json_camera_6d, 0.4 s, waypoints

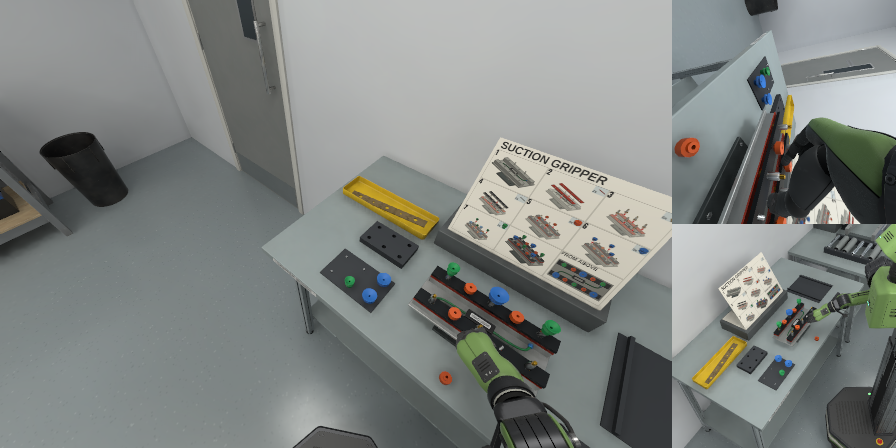R 306 260 579, 56 13 82, -57 -66 49, 26, tips 15 18 124, 15 75 126, 6 44 74, -10 40 66. Base. Camera 1598, 0 -67 -74
{"arm": {"position": [0.306, 0.260, 0.579], "rotation": [-0.609, 0.736, 0.297, -0.565, -0.665, 0.488], "gripper": 0.026, "thumb": [0.015, 0.018, 0.124], "index": [0.015, 0.075, 0.126], "middle": [0.006, 0.044, 0.074], "ring": [-0.010, 0.040, 0.066]}, "base": [0.000, 0.000, 0.000]}

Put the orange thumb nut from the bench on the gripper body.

{"arm": {"position": [0.282, 0.296, 0.599], "rotation": [-0.213, 0.850, 0.482, -0.747, -0.459, 0.480], "gripper": 0.026, "thumb": [0.015, 0.018, 0.124], "index": [0.015, 0.075, 0.126], "middle": [0.006, 0.044, 0.073], "ring": [-0.010, 0.040, 0.066]}, "base": [0.000, 0.000, 0.000]}
